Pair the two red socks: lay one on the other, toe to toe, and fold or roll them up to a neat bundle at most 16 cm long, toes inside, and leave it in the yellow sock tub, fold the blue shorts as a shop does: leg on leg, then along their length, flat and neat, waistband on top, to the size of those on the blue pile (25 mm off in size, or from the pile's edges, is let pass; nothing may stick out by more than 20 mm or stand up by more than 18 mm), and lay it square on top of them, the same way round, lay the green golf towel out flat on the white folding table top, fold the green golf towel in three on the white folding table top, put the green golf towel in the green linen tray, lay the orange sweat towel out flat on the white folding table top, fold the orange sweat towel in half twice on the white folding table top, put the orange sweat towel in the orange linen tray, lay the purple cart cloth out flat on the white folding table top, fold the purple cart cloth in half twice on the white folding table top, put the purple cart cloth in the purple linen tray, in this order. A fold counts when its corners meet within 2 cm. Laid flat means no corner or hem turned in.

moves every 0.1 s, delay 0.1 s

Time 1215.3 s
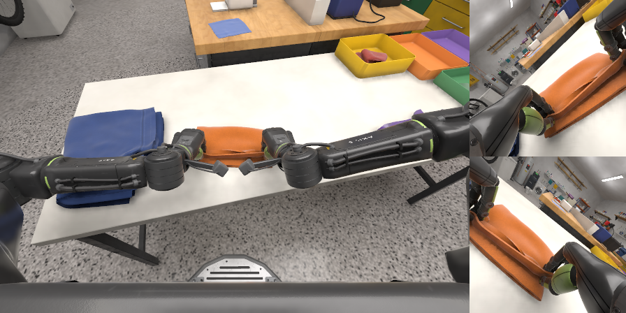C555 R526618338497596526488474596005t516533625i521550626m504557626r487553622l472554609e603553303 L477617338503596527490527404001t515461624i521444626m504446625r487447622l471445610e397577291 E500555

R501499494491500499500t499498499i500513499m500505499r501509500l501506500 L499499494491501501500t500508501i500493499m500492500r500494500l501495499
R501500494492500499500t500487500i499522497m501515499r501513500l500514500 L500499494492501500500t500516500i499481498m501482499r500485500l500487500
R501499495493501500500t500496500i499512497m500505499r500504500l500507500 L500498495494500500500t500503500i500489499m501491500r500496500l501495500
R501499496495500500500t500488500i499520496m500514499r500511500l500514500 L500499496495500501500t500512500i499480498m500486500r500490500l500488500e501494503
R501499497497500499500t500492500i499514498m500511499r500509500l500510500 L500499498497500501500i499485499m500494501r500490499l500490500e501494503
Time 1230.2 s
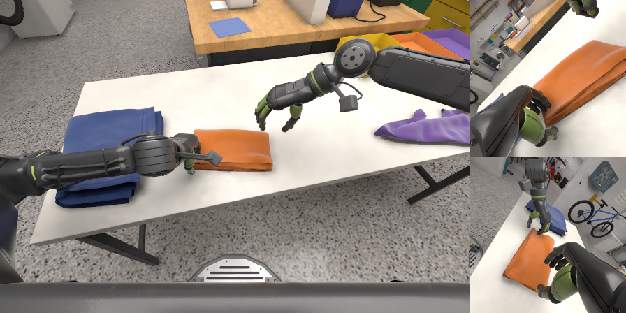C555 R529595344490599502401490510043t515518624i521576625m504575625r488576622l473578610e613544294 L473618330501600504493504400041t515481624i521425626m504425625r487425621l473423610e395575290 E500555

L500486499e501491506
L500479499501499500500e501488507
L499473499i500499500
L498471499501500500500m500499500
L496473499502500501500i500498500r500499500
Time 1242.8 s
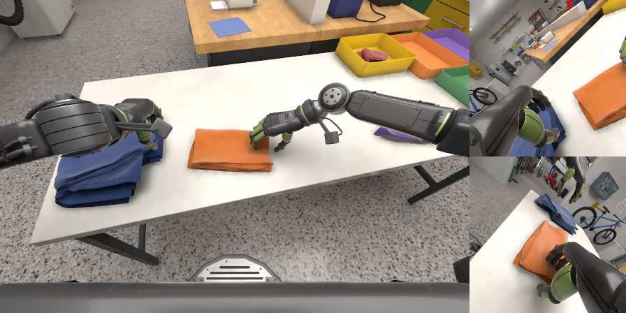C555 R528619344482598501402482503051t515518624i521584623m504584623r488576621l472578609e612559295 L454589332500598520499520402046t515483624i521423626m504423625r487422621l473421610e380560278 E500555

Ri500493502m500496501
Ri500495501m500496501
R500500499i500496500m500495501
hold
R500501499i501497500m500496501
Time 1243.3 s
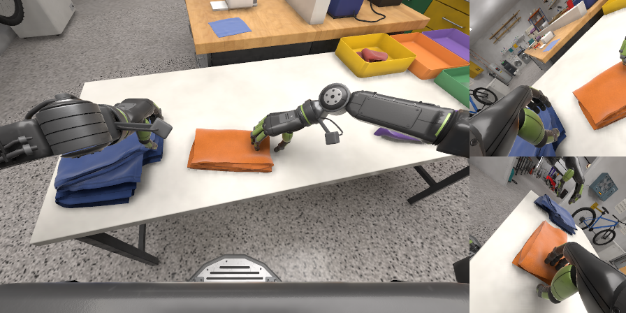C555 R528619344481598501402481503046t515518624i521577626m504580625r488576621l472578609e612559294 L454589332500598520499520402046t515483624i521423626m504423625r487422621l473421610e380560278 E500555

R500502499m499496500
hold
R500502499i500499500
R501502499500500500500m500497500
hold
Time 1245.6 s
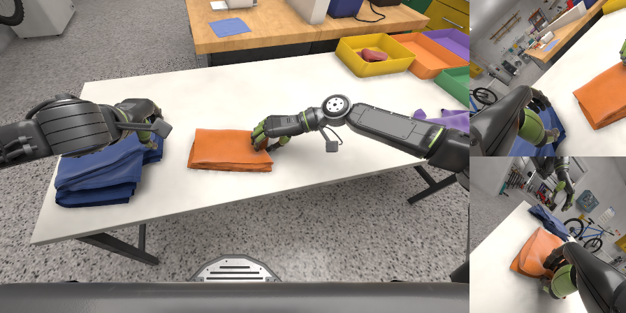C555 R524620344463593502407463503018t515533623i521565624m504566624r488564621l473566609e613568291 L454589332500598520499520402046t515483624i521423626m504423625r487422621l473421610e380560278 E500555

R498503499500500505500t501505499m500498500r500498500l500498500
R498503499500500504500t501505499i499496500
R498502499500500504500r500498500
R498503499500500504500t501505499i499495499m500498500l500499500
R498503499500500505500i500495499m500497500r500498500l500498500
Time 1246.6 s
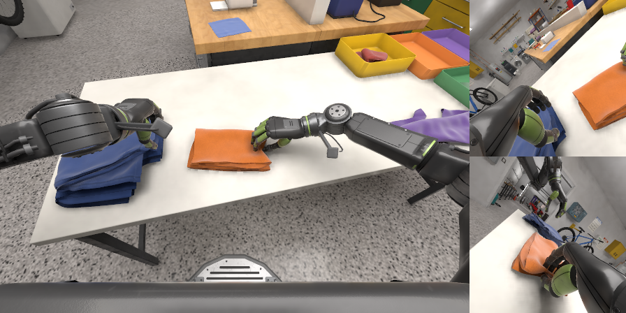C555 R522620344450587502414450503011t515537622i521562625m504563625r488560622l472561609e612575289 L454589332500598520499520402046t515483624i521423626m504423625r487422621l473421610e380560278 E500555

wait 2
Rm500498500r500499500
Rt501504499
hold
Ri500495499r500498500
Rm500498499l501499500
R500499499500500500500t501505499
R500499499500500499500m500497499
R499499499499500498500
R499496499499500498500
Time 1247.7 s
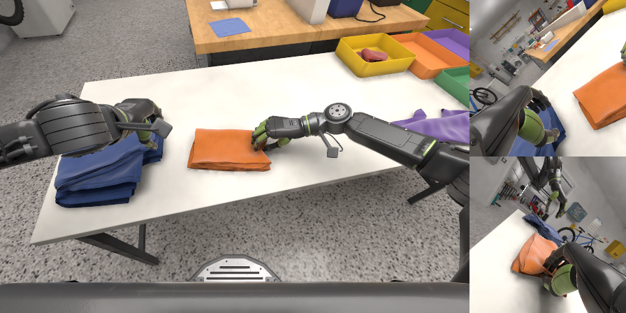C555 R522620344450587502413450503008t515538622i521560625m504562624r488558622l473559609e612574289 L454589332500598520499520402046t515483624i521423626m504423625r487422621l473421610e380560278 E500555

R499493499500500497500t501505499i499495499r500498499l500499500
R499490499500500497500
R498488499500500497500m500498500
R498488499500500497500t501505498i500495498r500499500l500499500
R499488499500500497500i500494498r500498500
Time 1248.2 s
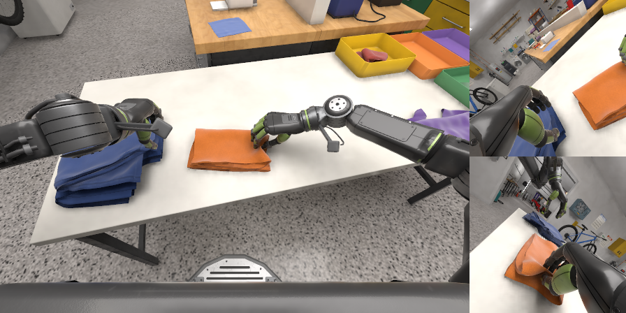C555 R522616344455589502411455503006t515539623i521559625m504559624r488556621l473558609e613571290 L454589332500598520499520402046t515483624i521423626m504423625r487422621l473421610e380560278 E500555

R499489500500500497500m500498500l500499500
R499490500500500497500
R499493499500500498500t501506499
R500495499500500499500
R500497499l500499500
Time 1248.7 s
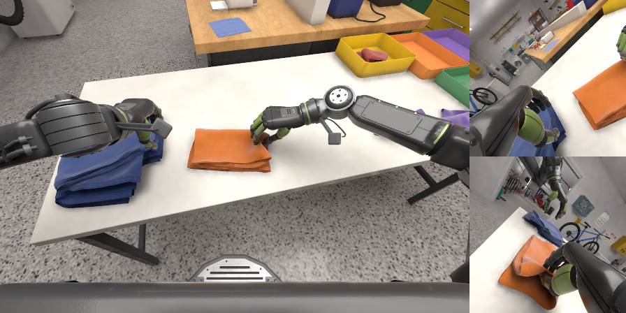C555 R521611344459591501409459503005t515539623i521559625m504558625r488555621l473557609e613566291 L454589332500598520499520402046t515483624i521423626m504423625r487422621l473421610e380560278 E500555

R500498499
Rt501507498i500493498m500498499r500499500
Rl500499500
hold
R500501499500500499500
R501504499
R502507499500500498500
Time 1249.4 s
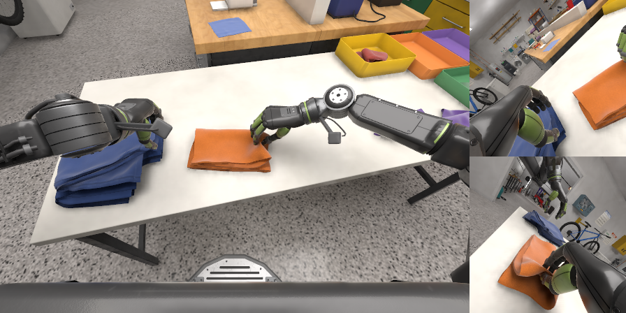C555 R521612344460592501408460503004t515539623i521559625m504558625r488554621l473556609e613566292 L454589332500598520499520402046t515483624i521423626m504423625r487422621l473421610e380560278 E500555

R502509499500500497500
R502509499500500497500e499497502
R502508499500500497500
R502506499r500499500
R501504499500500498500
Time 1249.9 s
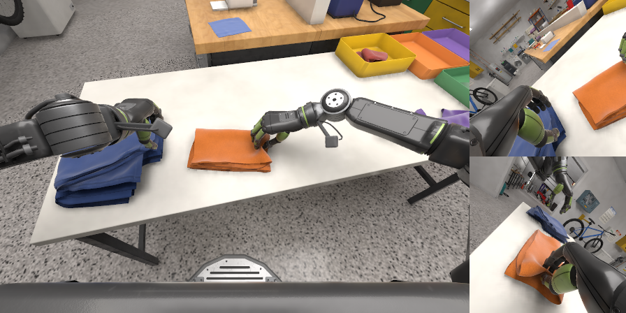C555 R523617344465594501406465503004t515539623i521559625m504558624r488554621l473556609e612566292 L454589332500598520499520402046t515483624i521423626m504423625r487422621l473421610e380560278 E500555

R501502499
hold
hold
R501499499500500498500
R501499499500501495500
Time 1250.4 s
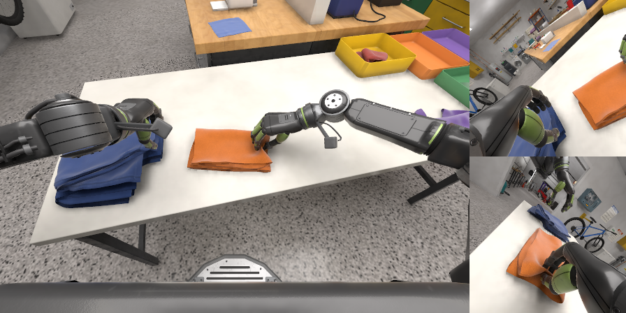C555 R523618344467594501406466503004t515539623i521559625m504558624r488554622l473556609e612566293 L454589332500598520499520402046t515483624i521423626m504423625r487422621l473421610e380560278 E500555

R501499499500501494500t500504499i499495499m501499500r500501500l500501501
R502500499500500495500t500496501i500501500m500503501r500507500l500507501
R502499499500500496500t500492501i500504500m500506501r500508500l500509500
R502499498500500496500t500491501i500506500m500506501r500509500l501506499
R502499498500500496500t500489500i500508500m500508500r500509500l500507500
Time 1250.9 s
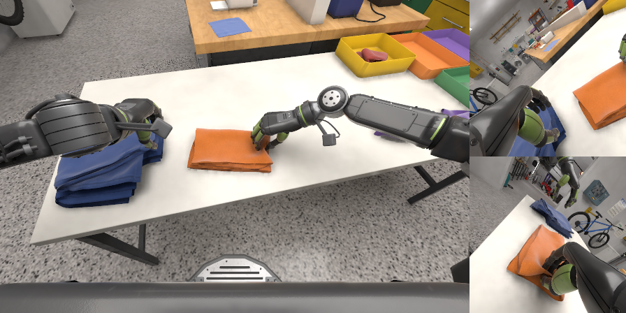C555 R524618344475597501403475504013t515534624i521561625m504561625r488560621l473562609e612562294 L454589332500598520499520402046t515483624i521423626m504423625r487422621l473421610e380560278 E500555

R502499499500500497500t500494500i500507500m500507500l500506500
R503499499500500498500t500494500i500509500m500510500r500507500l500508500
R503499499t500496500i500508500m500509500r500505500l500507500
R504499499500500499500t500495500m501510500r500506500l500507500
R504499499t500494500i500504500m501509499r500506500l500506500
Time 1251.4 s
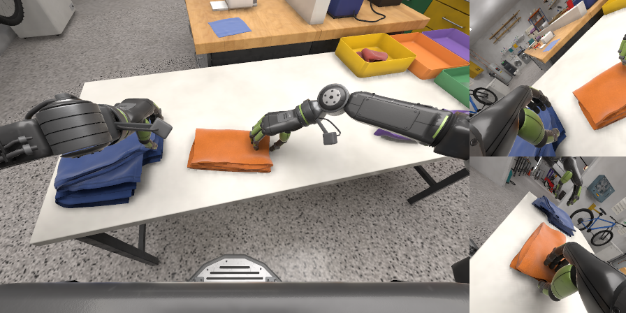C555 R526618344479598501402479504035t515524624i521573625m504574625r488571621l473572609e612561294 L454589332500598520499520402046t515483624i521423626m504423625r487422621l473421610e380560278 E500555

R503499499500500499500t500495500m500504500r500505500l500505500
R502498499t500494500i500503500r500505500l500505500
R500496499500500502500
R499494499500500504500t500495500i500504500m500501500r500505500l500505500
R498495499500500504500
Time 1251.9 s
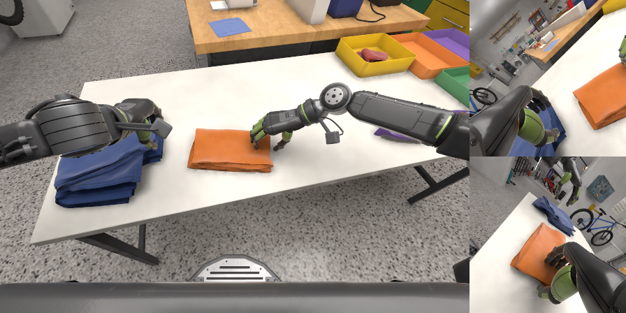C555 R527617344478598501402478504047t515516624i521578625m504579625r488578621l473580609e612560294 L454589332500598520499520402046t515483624i521423626m504423625r487422621l473421610e380560278 E500555

R497495500501500504500t500494500i500505500m500504500r500506500l500505500
R496498500500500502500i500505500m500504500l500504500
R495500499500500499500t500495500i500505500m500505500r500504500l500504500
R495502499500500497500
R497502499500500496500
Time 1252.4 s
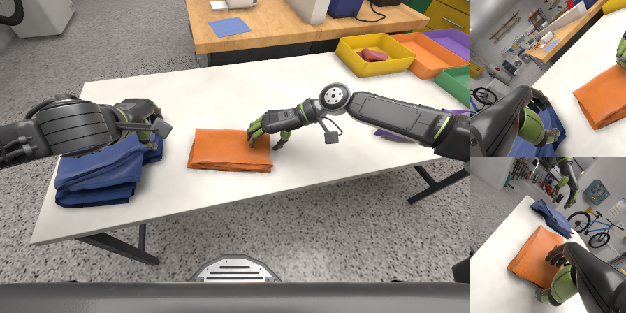C555 R524616344476597501403476504060t515510624i521585625m504584625r488585622l472587609e612562294 L454589332500598520499520402046t515483624i521423626m504423625r487422621l473421610e380560278 E500555

R499503499500500496500r500501500
R499502499500500496500
R499503499500500496500e496493505
R500503499500500496500
hold
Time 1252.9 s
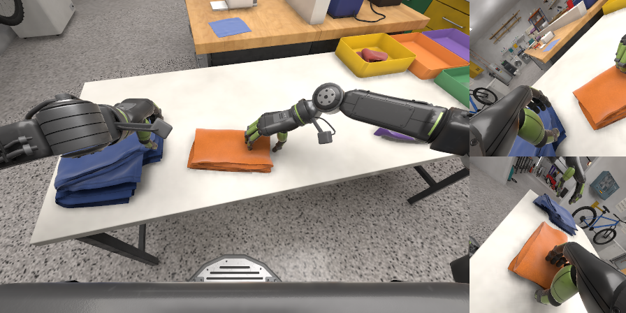C555 R524618344483599501401483504062t515508624i521585625m504585625r488586622l472588609e610559296 L454589332500598520499520402046t515483624i521423626m504423625r487422621l473421610e380560278 E500555

R500500499500500499500
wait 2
R500500499
R500501499m500499501
R500502500
R500502500
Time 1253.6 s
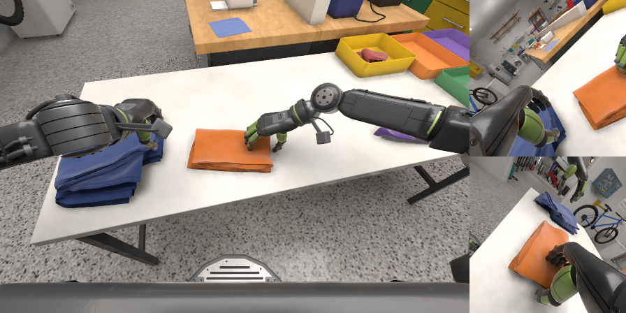C555 R524619344485599501401485504062t515508624i521586625m504586625r488586622l472588609e610559297 L454589332500598520499520402046t515483624i521423626m504423625r487422621l473421610e380560278 E500555

hold
R500501499i499499500
R500502499
hold
Rm499500500
hold
Rt501500500
Rt501504500i500498500m500499500r500493500l500494500
R499502499t501508500i500496500m500498500
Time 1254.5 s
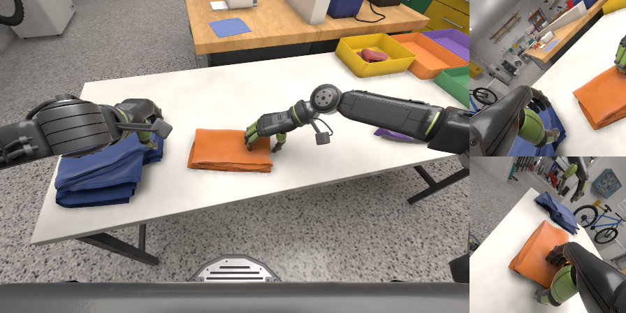C555 R524620344484599501401484504062t515508624i521585625m504585625r488586622l472588609e609559297 L454589332500598520499520402046t515483624i521423626m504423625r487422621l473421610e380560278 E500555

R498503499t501511500i500494500m500497500l500495500
R498502499500500500500t500511499i500493500m500496499r500496500l500497500
R498502499t500510499i500493500m500495500r500496500l500496500
R498503499500500500500t500508499i500492500m500495500r500495500l500495500
R498503499t500507499i500492499m500495500r500495500l500495500
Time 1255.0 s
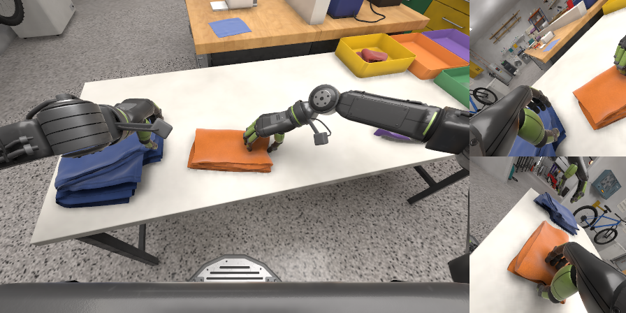C555 R522620344484599501401484504044t515521624i521580625m504580624r488578622l472580609e609560298 L454589332500598520499520402046t515483624i521423626m504423625r487422621l473421610e380560278 E500555

R498503499500500500500t500506499i500492499m500495500r500495500l500495500
R499503499499500501500t500505499i500493499m500495500r500495500l500496500
R499503499499500501500t500505499i500494499m500496500l500496500
R499504499500500501500i500494499m500496500r500497500l500497500
R499504499500500501500t500504500i500494500r500497500l500497500
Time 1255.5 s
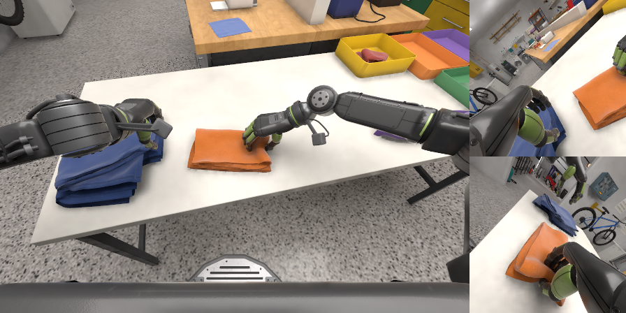C555 R521620344481598501402481504030t516528623i521573625m504573624r488571622l472573609e608561298 L454589332500598520499520402046t515483624i521423626m504423625r487422621l473421610e380560278 E500555

R499503499500500502500
R499504499500500502500t500504500i500495500m500498500r500498500l500498500
R499504499500500502500t500505499i500495499m500497500r500497500l500497500
R498503499500500502500i500495499r500497500
R498503499500500502500t500505499m500497500l500497500
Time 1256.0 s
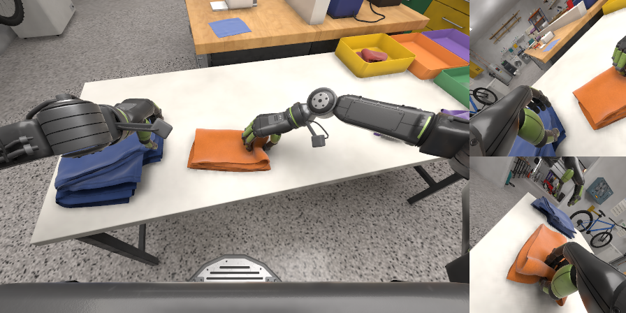C555 R519620344477597501403477503023t516531623i521568625m504569624r488567621l472569609e608563297 L454589332500598520499520402046t515483624i521423626m504423625r487422621l473421610e380560278 E500555

R498503499500500502500r500498500
R498503499500500502500t500505499i500496500
R497503499500500502500
R497503499499500502500m500499501r500499500
R497503498t501506499i499496499m500498501l500499500
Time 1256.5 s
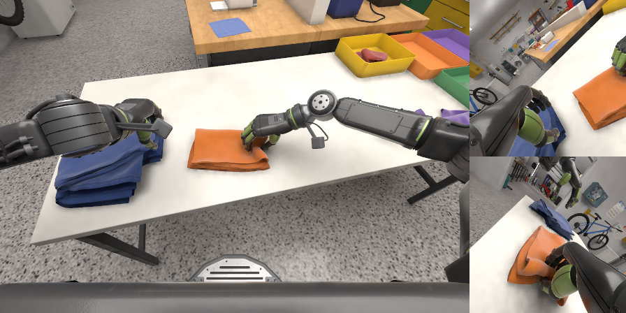C555 R518620345472596502404472503021t515531623i521566625m504567624r488564621l472566609e608565297 L454589332500598520499520402046t515483624i521423626m504423625r487422621l473421610e380560278 E500555

R497503498500500501500r500499500
R496503498t501507499i500495499m500498500r500498500l500498500
Ri500495499
Rm500498499
Rt501507498r500498500l501499500
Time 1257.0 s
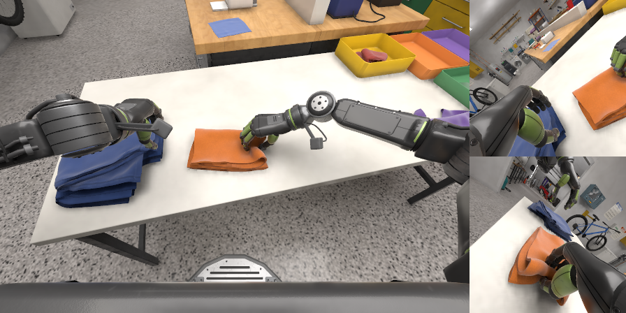C555 R517620345470595502405470504018t515532623i521565625m504565624r488562622l473564609e608566297 L454589332500598520499520402046t515483624i521423626m504423625r487422621l473421610e380560278 E500555

Ri500495499m500497500
hold
hold
R499503498l500499500
hold
Rt501508498
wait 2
Rt501513497i500492498m500496499
Rt501514496
Rt501514496i499491498r500498500
Rt502514496m500496499l500499500
hold
Ri500491498m500495499r500498500
Rt502514496r500497500l500499500
Rt502514495i500490497l500499500
Rt502515495m500495498r500497499l500498500
hold
R500499499500500500500
hold
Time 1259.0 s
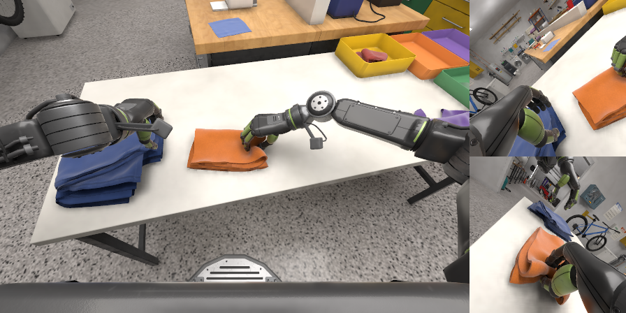C555 R517620345470595502405470504013t515534623i521563625m504563625r487559622l473560609e608566297 L454589332500598520499520402046t515483624i521423626m504423625r487422621l473421610e380560278 E500555

R499501498
R498498498499500499500
R498494498499500498500
R498491498500499498500
R499489499500499498500
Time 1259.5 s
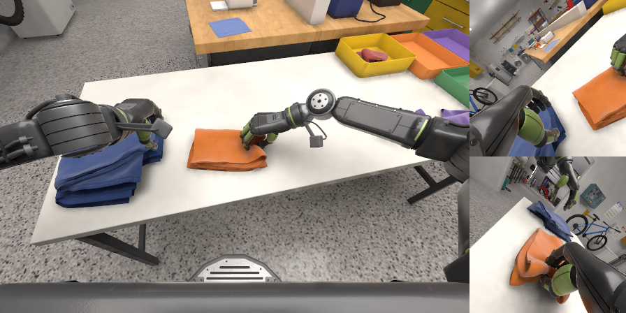C555 R516618344471596501404471504011t515536623i521562625m503562624r487559622l473559609e608565297 L454589332500598520499520402046t515483624i521423626m504423625r487422621l473421610e380560278 E500555

R499488499500500498500
R499487499500501498500m501496499
R499489499500500498500
R499491500
R499493500500500499500i499491498m500496499r500498500
